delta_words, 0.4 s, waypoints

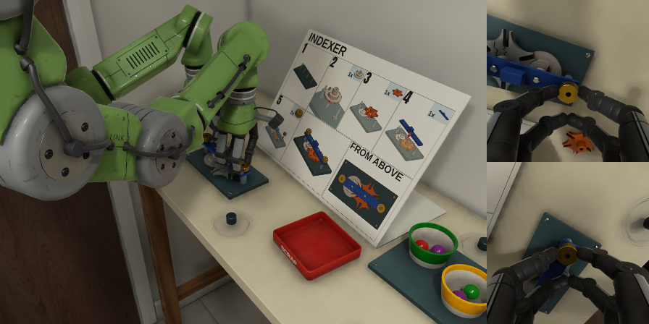R -23 509 746, -7 100 3, -39 0 -92, 19, tips 19 -18 146, 18 18 146, -18 6 142, -18 -6 142. L -85 508 874, 8 99 11, -78 0 62, 20, tips 18 18 146, 18 -18 146, -18 -6 142, -18 6 142. Base. Camera 569, -1 56 83, 100 1 0

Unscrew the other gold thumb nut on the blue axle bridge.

R right 1 down 1 near 16 ccw 56 close 14t500515494i500478492m500490495r500510495 L left 14 away 3 ccw 56 close 14t500485493i500520491m500509495r500491495 B500500500
